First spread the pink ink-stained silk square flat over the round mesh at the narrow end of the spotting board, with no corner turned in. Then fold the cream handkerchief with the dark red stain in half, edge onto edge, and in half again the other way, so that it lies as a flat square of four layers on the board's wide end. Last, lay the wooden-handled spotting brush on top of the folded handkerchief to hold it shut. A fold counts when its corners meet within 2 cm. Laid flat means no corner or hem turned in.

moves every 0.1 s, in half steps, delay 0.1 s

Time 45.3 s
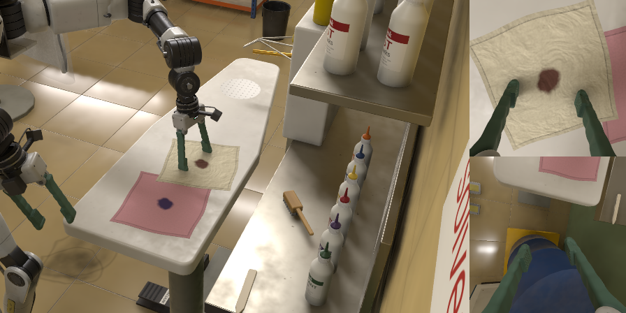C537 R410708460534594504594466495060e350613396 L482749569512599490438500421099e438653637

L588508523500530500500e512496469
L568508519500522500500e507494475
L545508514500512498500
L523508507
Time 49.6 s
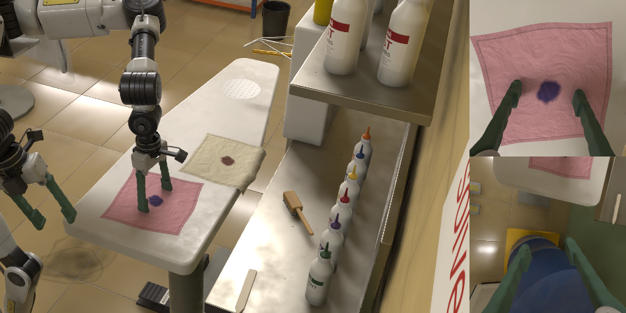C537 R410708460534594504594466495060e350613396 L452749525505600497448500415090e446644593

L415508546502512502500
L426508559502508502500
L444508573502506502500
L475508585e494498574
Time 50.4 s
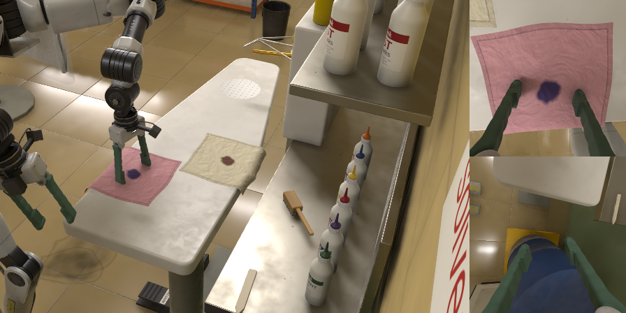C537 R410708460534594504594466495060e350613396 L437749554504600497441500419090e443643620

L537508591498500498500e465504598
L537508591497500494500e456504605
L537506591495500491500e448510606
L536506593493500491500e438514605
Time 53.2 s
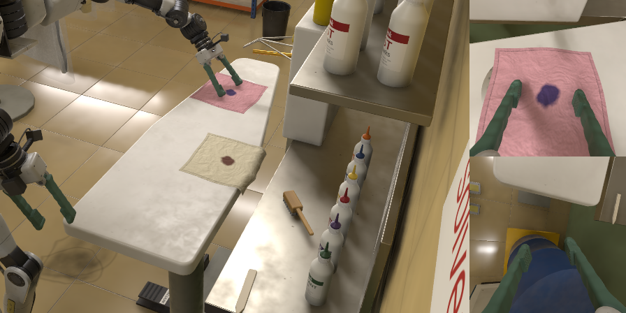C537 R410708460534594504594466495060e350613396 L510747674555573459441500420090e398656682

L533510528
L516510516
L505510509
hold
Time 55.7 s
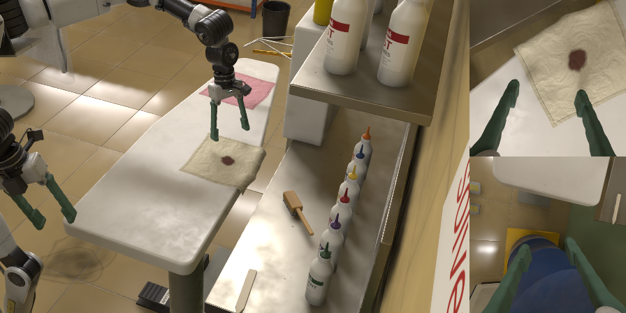C537 R410708460534594504594466495060e350613396 L506740589512598485414502449098e437641637

L495528417507508507500
L496536437
L496534467500500500500e508514469
L499526490
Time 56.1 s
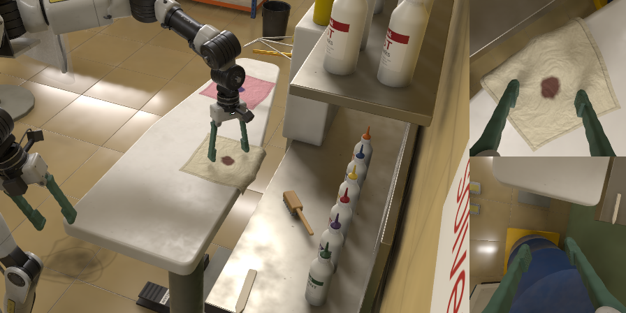C537 R410709460534594504594466495060e350613396 L505746570504599491411500454098e444644616

L500514500
hold
hold
hold
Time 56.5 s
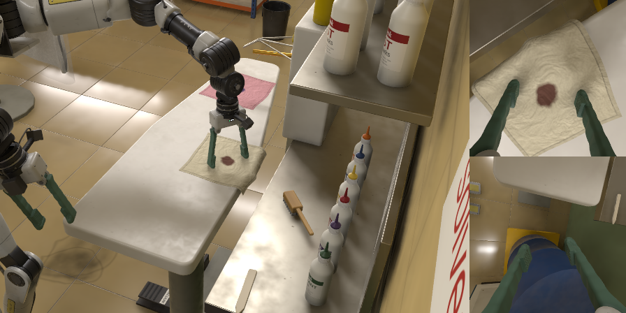C537 R410708460534594504594466495060e350613396 L505749569505599491411500454098e444645614

hold
hold
R508504501502502502500 L491508489
R514510500506504503500 L482508471
R524520501507506505500 L466508449
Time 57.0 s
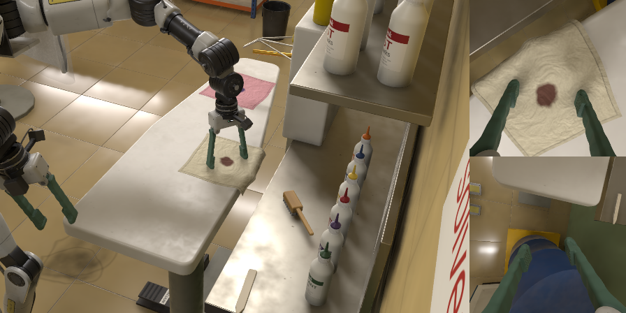C537 R411709460533594505594467493060e350613397 L503749567505599491411500454098e444645614

R530524502511508506500 L454508432502500500500
R534526502513510506500 L449508425502498500500
R534526502511510506500e512522500 L447508425502498500500e504498466
R534528504511510506500e514520502 L447508425502498500500
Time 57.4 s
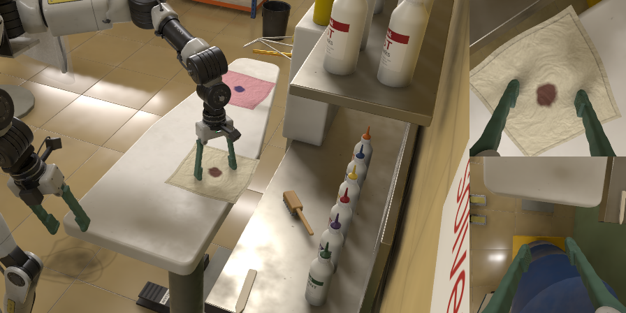C537 R417714460529595511595472485060e353619396 L494749552504600492412500453098e445645610

R534526504511510506500 L449508427502498500500
R534526504513508506500 L449508427502498500500
R534526502513508506500 L447508425502498500500
R534526502511510506500 L447508425
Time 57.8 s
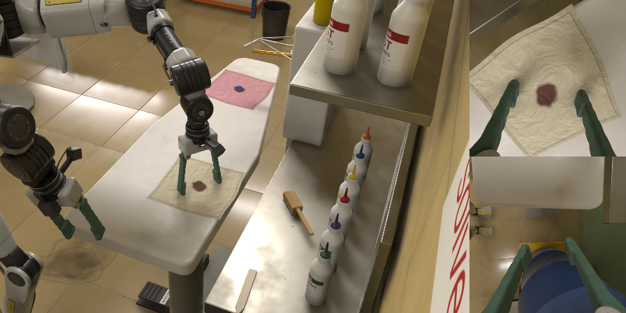C537 R424720462525595518595479476060e356624396 L483749536504600493412500452098e446645601

R534526502511510506500 L447508425502498500500e497502443
R534526504511510506500 L447508427
R534526504513510506500 L447508425502500500500
R534526502513510506500 L449508425502500500500
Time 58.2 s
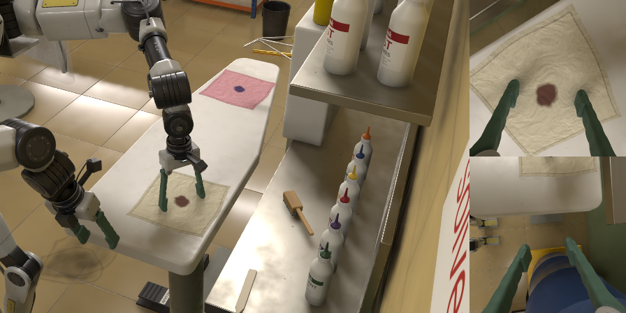C537 R432726463522594525593486467060e360630398 L471749520503600494413500451098e445645589

R532524500511508506500 L451508427502500500500
R524520503510506503500 L463508445
R516512502506504501500 L476508467
R508506501502502500500 L488508486
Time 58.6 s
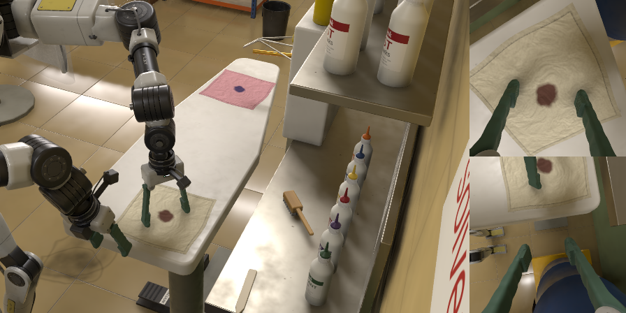C537 R438731463520593531592493461060e363636399 L463749506502600495413500451098e443647576

hold
hold
hold
R504502502 L500496502e500486500
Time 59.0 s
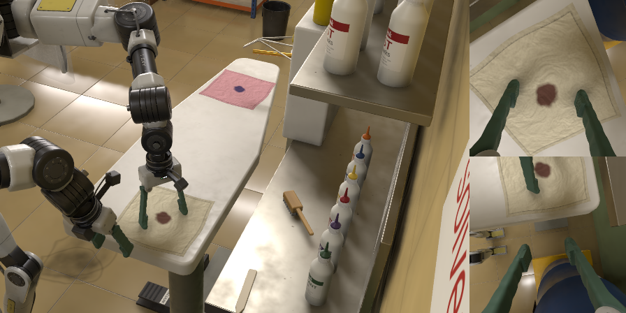C537 R438731463520593531592493461060e363637399 L462749505502600495413500451098e443647574

R509504509 L501482504500504500494e500472502
R514506520502500500500 L504462513502516500495e499462508
R516508530504500502500 L509452525504530501482e498458518
R523510541504498502500 L513462540504536501500e501462526
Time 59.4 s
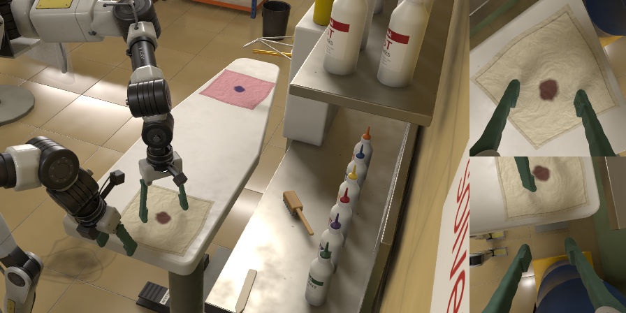C537 R440732466520593532592494461060e365638401 L462743507502600496409500459093e443642575

R528514550504498501500 L516478548504538501473
R533518557504498502500 L517494555504538502500
R537518559504498502500 L519500555504536502479
R536520561506498501500 L516506544504528501500
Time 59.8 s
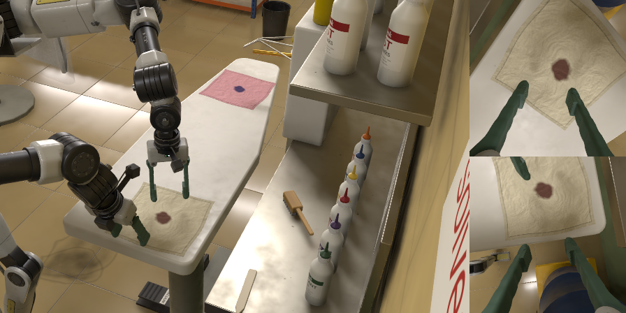C537 R447735477517592535592497462060e372641410 L466739518500600498401500486061e443636582

R533518557506500501500 L510506532504528501500
R527512544504500501500 L504502515502554500500
R518508531 L501500504500576500500e497478496
R508504515502500500500 L500500498500554500500
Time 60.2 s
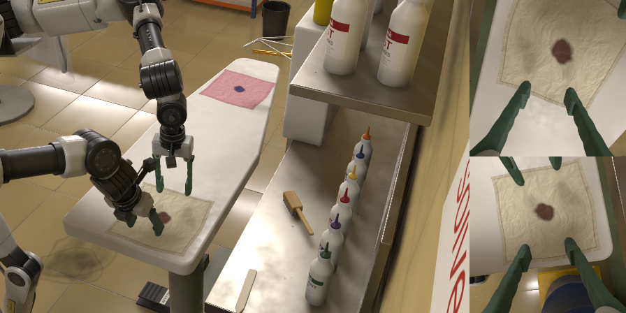C537 R454739488516591539593500463060e379645421 L468740523500600500402500521060e444634586

R502502502
R500502498 L500502500500502500500
L500500500
R500502502 L498502500
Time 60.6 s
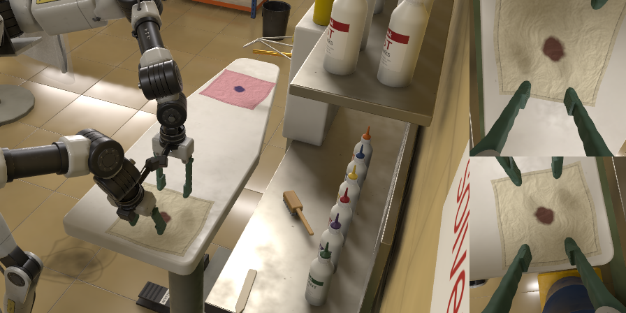C537 R454739490516591539593500463060e380646423 L468740523500600500407500537060e443632585

R500512502500496500500 L494510501500498500500
R500526502500494500500 L490522503500496500500
R500536502500494500500 L492536503500494500500
R500540502500494500500 L496542501500494500500
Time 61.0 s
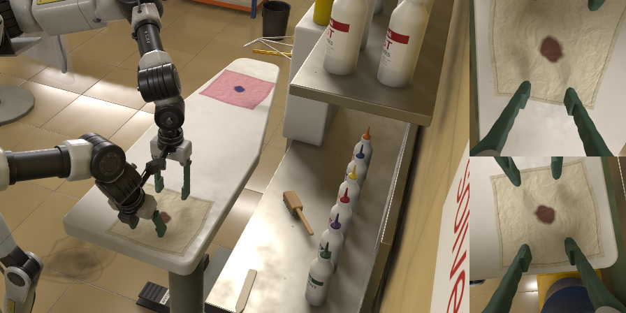C537 R454743490514591540594500465060e381648424 L466743524500600500406500535060e443633586

R500532500 L500534502500496500500
R500520500500500500488 L500520500500498500488
R496512498 L498510500
R497512494498500500490 L498510498500500500490
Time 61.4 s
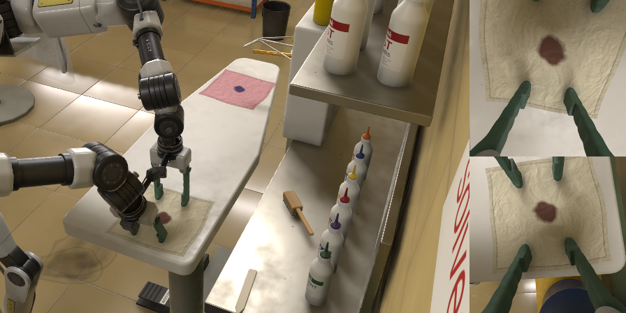C537 R454747490514590540594500467060e381651425 L466749524500600500405500533060e444638585

R499512492498500500490 L499510496500500500490
R501512492500500500490 L501512494500500500490
R499514490500500500490 L501512494500500500490
R499514492498500500490 L499512496500500500490
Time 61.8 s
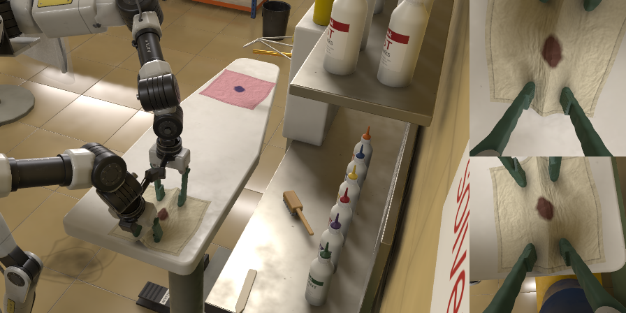C537 R454747490514590541595500468039e381651424 L465749523500600500405500533040e444638585

R499514492498500502490 L499514496500500500490
R499514492500500500490 L499514494500500500490
R499516490500502500490 L501514494500500500490
R499516492498502500490 L501516494500500500490
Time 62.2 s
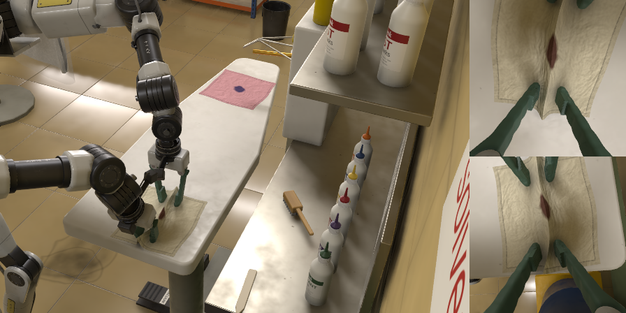C537 R453748488514590541595500468019e381651423 L465749522500600500405500532026e444638583

R501516494498500502491 L500514498500500500490
R501514496500500502494 L502514500500502500491
R502514496500500500495 L504512501500500500494
hold
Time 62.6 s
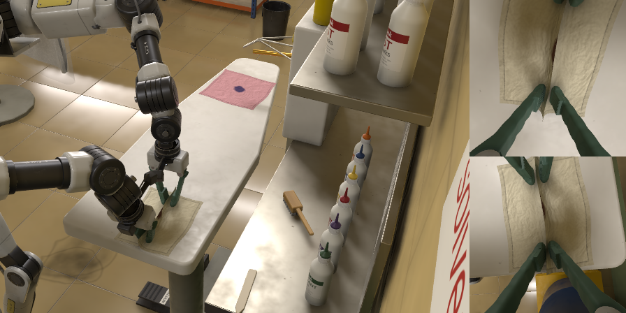C537 R453748488514590540594500467002e381652423 L465749521500600500406500533006e444639583

hold
R503500494498500498500 L504498499498502498500
R507484491497500496500 L509482495499502496500
R520454482495500489500 L520454484497500490500e494466503
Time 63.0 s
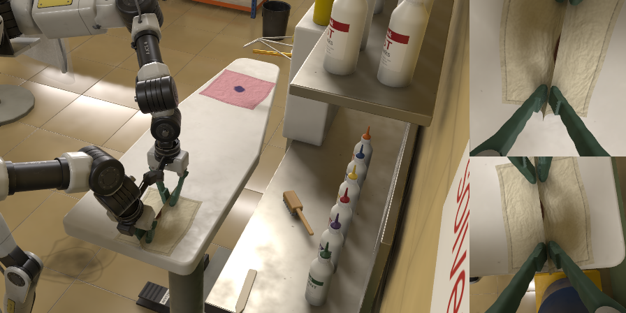C537 R453748487515591540595499468002e380651422 L465749521501600499406502533002e444639583

R530430472494500485500 L529430476494500485500e492452501
R535426464494500483500 L537426466494500483500e489454489
R544436459494500483500 L544436459494500483500
R550452454494500483500 L550452456494500483500
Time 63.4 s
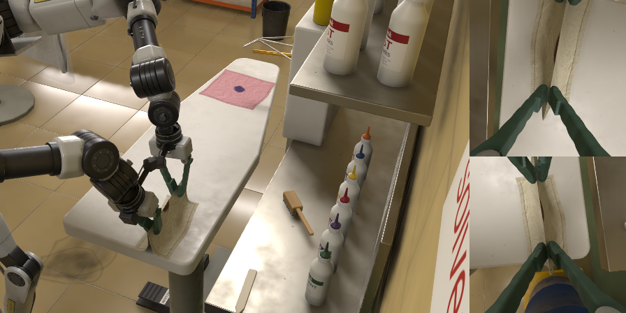C537 R460733481525590536594486468002e378643419 L472734515513599495406513533002e442630583

R550466456496500485500 L550466458496500485500
R537480466497500490500 L538480469497498490500
R521490479497502494500 L523492481497500492500
R501500494497502492500 L501502496497500492500
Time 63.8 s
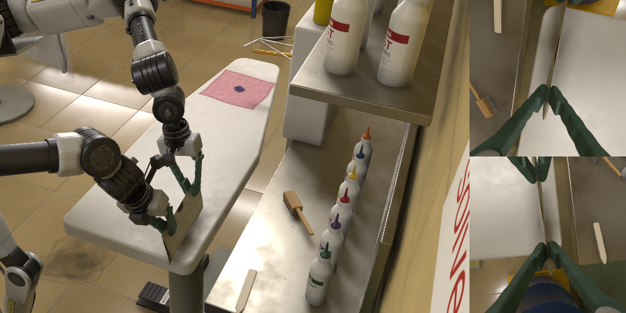C537 R470727473533588533592477468002e377639418 L482728507522597493408523532002e440627577

R481508506495500489500 L483508508497500490500
R464518511494500485500 L464518513494500483500
R452524516493500479500 L452526516493500479500e507500539
R447532517493500477500 L447532519491500477500e506502529
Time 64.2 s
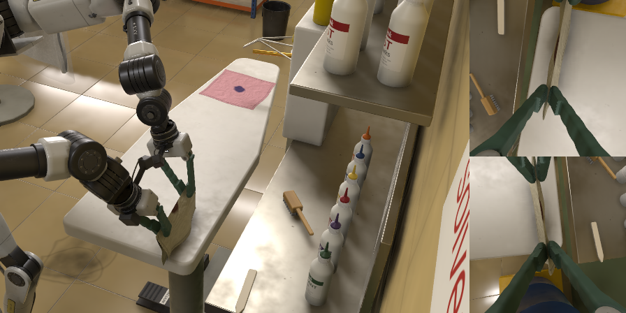C537 R465729474542586530589467469002e374640412 L477730508532594489411534531002e441627581

R449536518493500477500e476520465 L451534518491500477500
R454540516493500477500e482524471 L454540516493500479500
R456540514491500477500 L458542517493500479500
R456546514491500477500 L458544517493500477500
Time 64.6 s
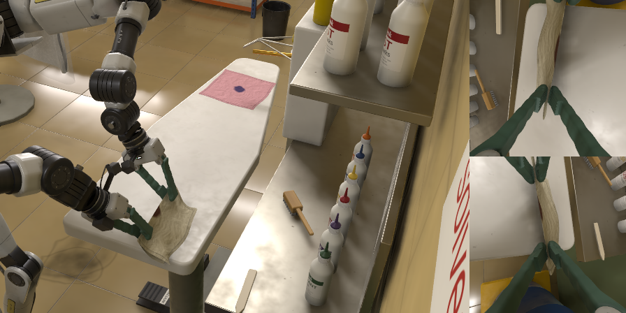C537 R454737478557578525581449472002e369644404 L466738512548586484418551528002e442629584

R462540513493500477500 L462540513493500477500
R471534508496500483500 L471532508494500483500
R483520504497500490500 L483520506497500490500
R494510501 L494510503499500496500
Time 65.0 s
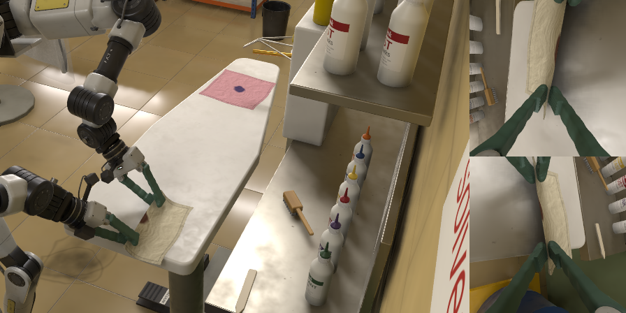C537 R447745480568570521573437474002e367653401 L458746514560577479427564525002e443637578

R498504502
hold
hold
R498498500500500500518 L498498502500500500518
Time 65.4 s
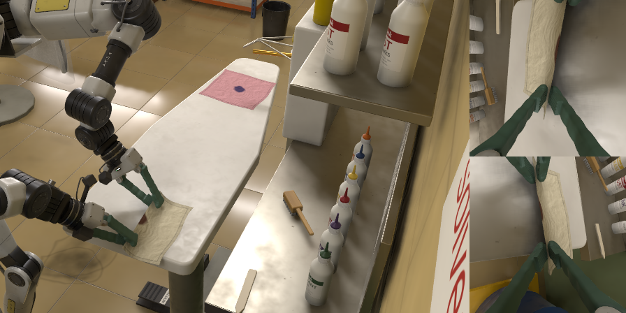C537 R446746481569570521572436475002e366655401 L458747515561577479428564525002e442638576

R496496499 L496494501
R496494501 L496494501
R494494503500500502500 L494496501502500502500
R481498510504500513500 L479498507506500513500
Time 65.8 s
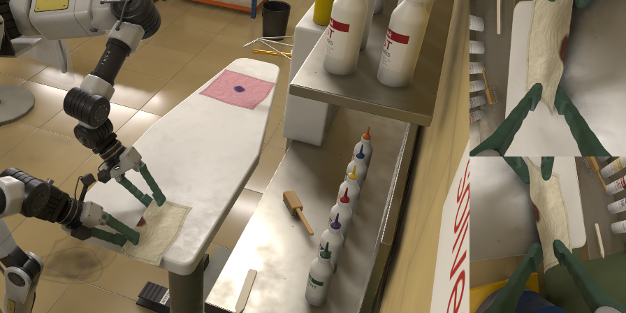C537 R445745481569570521573436475020e366654401 L457746515561577479427564525020e442637576

R466500514509500523500 L464502511509500525500e501482522
R460502515510500530500 L460504515510500530500e503480527
R460502513510500530500 L465500520508500529500e502476533
R471500502515506522500 L493482535502502529500e506464579
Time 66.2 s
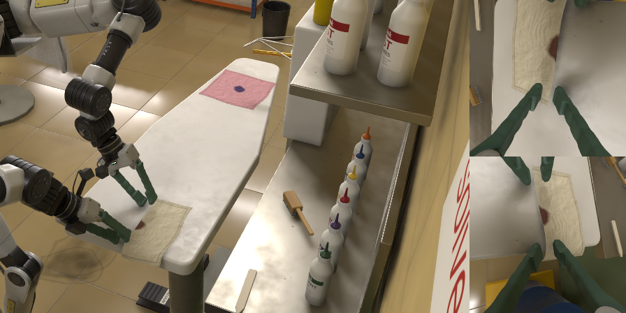C537 R438745484556579525582451471020e367651401 L450746518546587484418549529020e443634580

R485496490522514515500 L528458552497506526504
R492496487524518513500 L548456565493508525500
R492496485525520511500 L557466572490508527515
R492496485525520511500 L567474575490506527500e481502635
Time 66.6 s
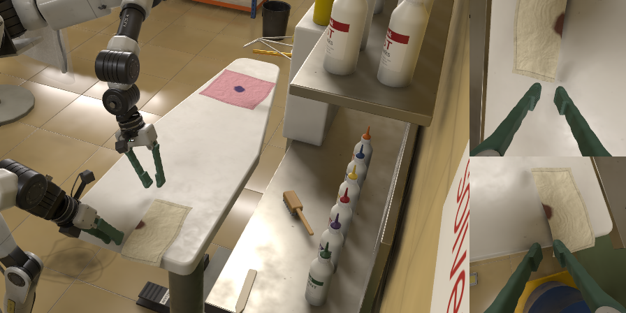C537 R434744482549580533583467455020e362651396 L456738529527594480411533531028e443628604

R492498483527520512500 L571480576490506527512e478506610
R493498479527520512500 L571484574490508527500e481512586
R493500479527520512500 L571488574490508527514e485512555
R494500481527520512500 L571490576492506527500
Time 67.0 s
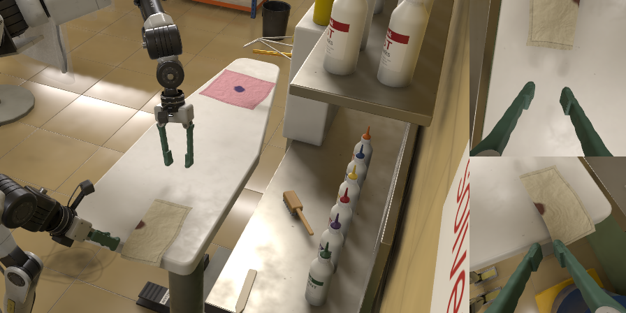C537 R432743478548577541577485438020e354655390 L471734546506596472407516534048e438630629

R498498482527520512500 L571490574493506525500
R496504481527520512506 L559494560493506521503
R499500480527520512500 L541494540494504513500
R499502480527522512510 L521496521497502508500e507514489
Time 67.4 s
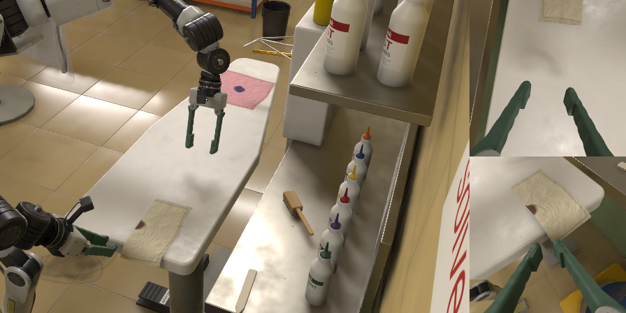C537 R432743474548573549566506425020e346660384 L486732561488593466407502538060e438632631

R501502480527522512500 L507498507
R500506482527520512505
R505504480527520510500
R505506480527522512504
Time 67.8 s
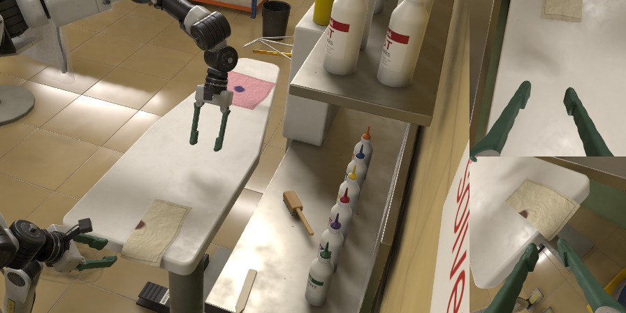C537 R432744469550567555552528419035e339665380 L487731563485592465408500538060e439634630

R506506483527520512500
R508508483527520512505
R510508485527522512500e482520496
R512510487527522512504
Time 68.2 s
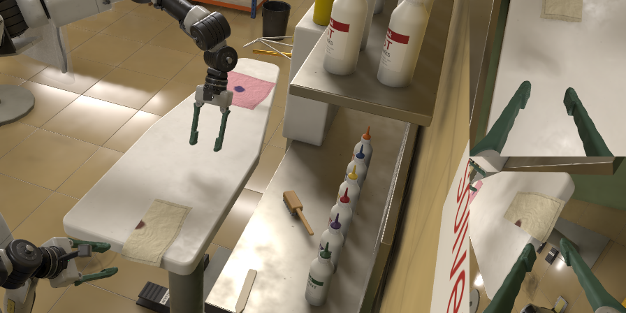C537 R433746465554560560535548420044e334671379 L487731563486593465408500538060e439634630

R514510488527520512500
R513510490527520512504
R515510490527522512500
R517510494527522512504
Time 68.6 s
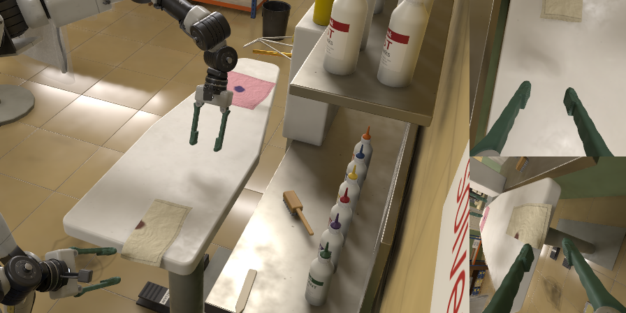C537 R436748463558552562518567428052e331676379 L487731563486593465408500538060e439634630

R521508497525522509500
R520506501525520509504
R520508501527520512500
R520508503527522512500
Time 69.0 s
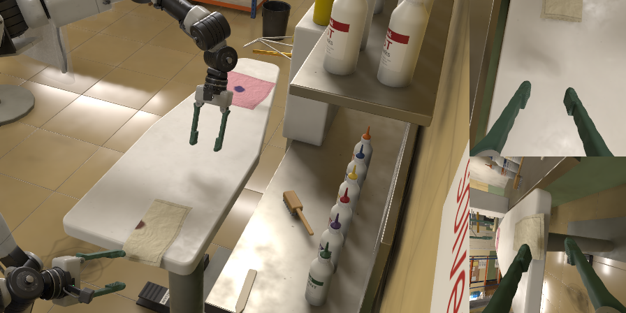C537 R441750462564545562501581441060e329683380 L487731563486593465408500538060e439634630

R520506505527522512500
R517504508523518509500
R513502506517514506500
R506502503509508505500
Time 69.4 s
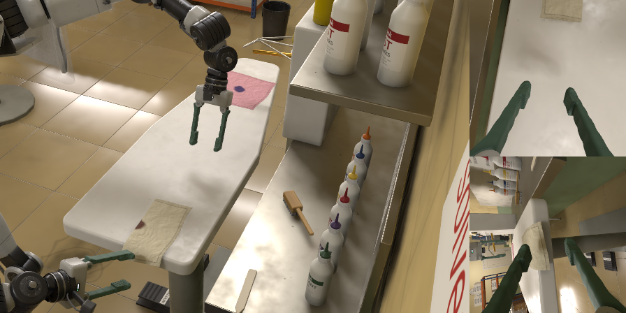C537 R445751463569539560486590458060e329690383 L487731563486593465408500538060e439634630

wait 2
R500500500
hold
R505500505
R511500511500498500500
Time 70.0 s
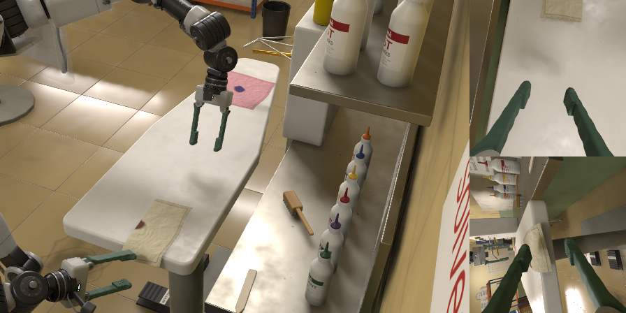C537 R445751464570539560484591461060e329691383 L487731563486593465408500538060e439634630

R519500525500494500500
R525500538500492500500
R529502542500492500500e546500522
R529502544500492500500
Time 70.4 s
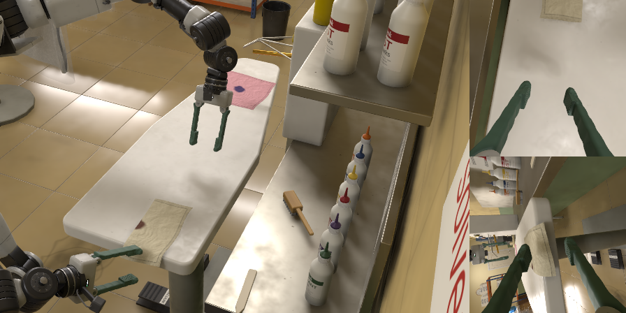C537 R449751469568538562485591460060e334692386 L487731563486593465408500538060e439634630

R523500537
R515500526
R506498513500500500491
R500496500
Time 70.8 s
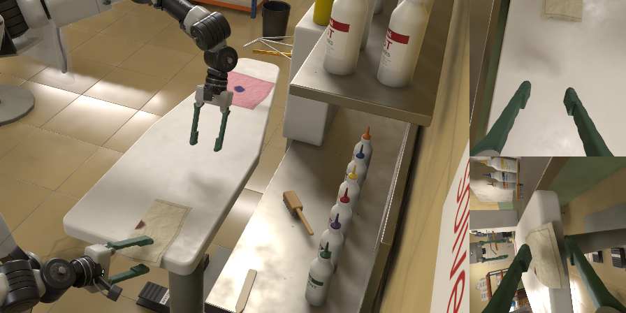C537 R454751477566538565487591460060e341693391 L487731563486593465408500538060e439634630

R497494492500500500474
R497492492
R497492494500500500465
R497494494
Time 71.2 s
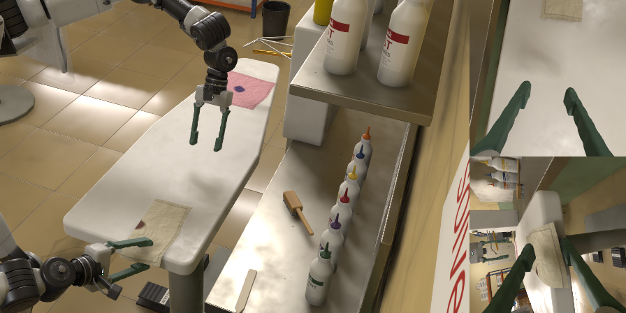C537 R454750476566538565487591460040e341692390 L487731563486593465408500538060e439634630

R497494492500500500475
R497494492
R499496494
hold
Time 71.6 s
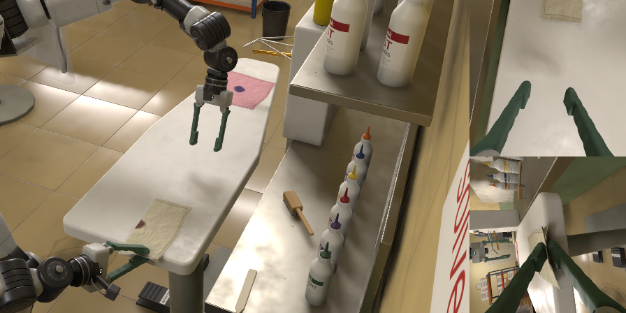C537 R453749474566538565487591460002e340691389 L487731563486593465408500538060e439634630

hold
hold
hold
hold
Re494512503
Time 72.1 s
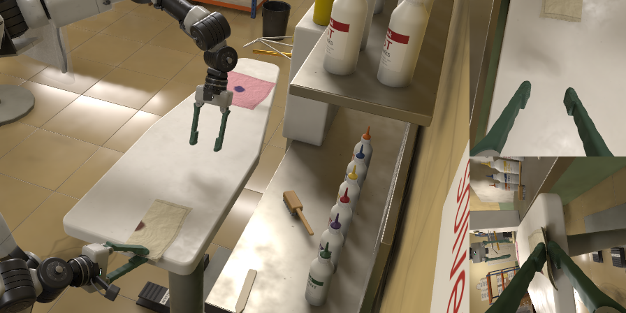C537 R453748474566538565487591460002e340691389 L487731563486593465408500538060e439634630

Re489520505
Re489520505
R500494500498500502500
R500484500492500503500
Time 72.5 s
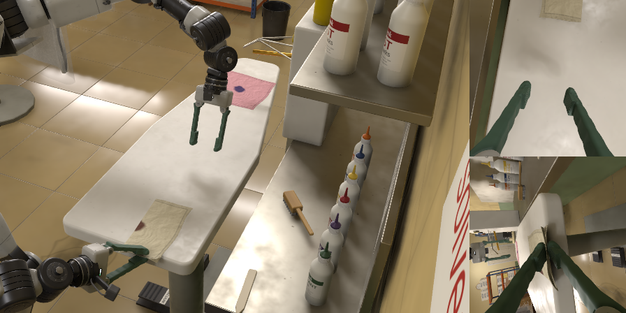C537 R453748474566539565486591460002e338694389 L487731563486593465408500538060e439634630

R500470500483502506500
R500456500475502509500
R498446498470502512500
R497444496468502514500
